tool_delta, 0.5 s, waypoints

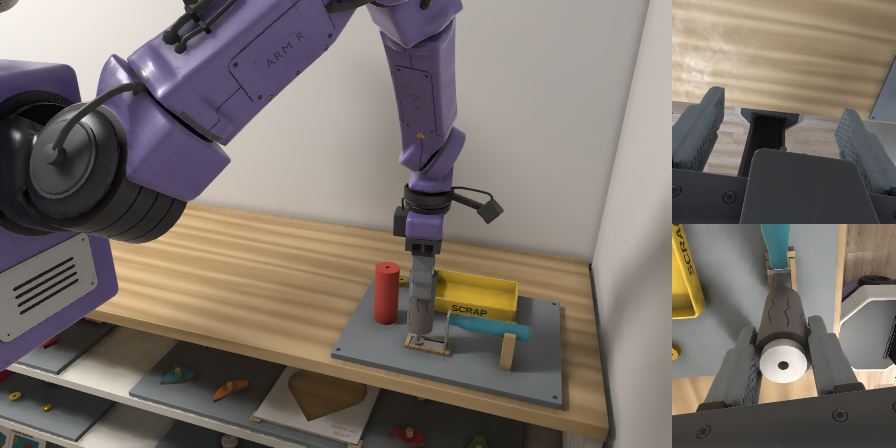R 128 421 706, 0 100 0, -24 0 -97, 40. L -210 158 1008, 0 100 0, 92 0 -40, 94. Base. Camera 537, 0 42 91, 100 1 0

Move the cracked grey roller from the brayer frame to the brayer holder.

R499500400500500500490 L499499499500500500500 B500500500
